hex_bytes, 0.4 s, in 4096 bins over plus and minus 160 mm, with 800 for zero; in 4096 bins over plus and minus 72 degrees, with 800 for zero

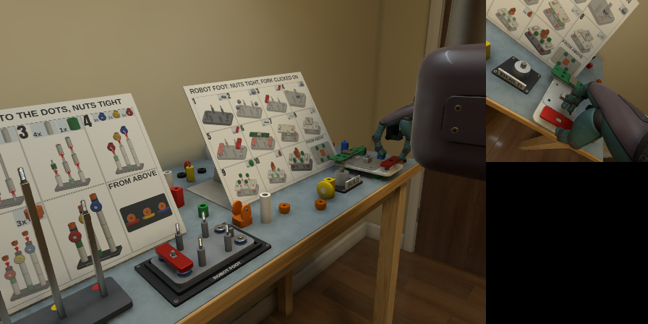R 369 265 807, -3 100 2, -68 -3 74, 35, tips 15 22 124, 23 71 125, 7 72 125, -10 40 66, -21 39 59. Base. Camera 329, -2 31 95, 100 6 0

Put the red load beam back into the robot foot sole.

8177FC8D67FE7EC7EEA19800800800800800800800800800800800800800800800800800800
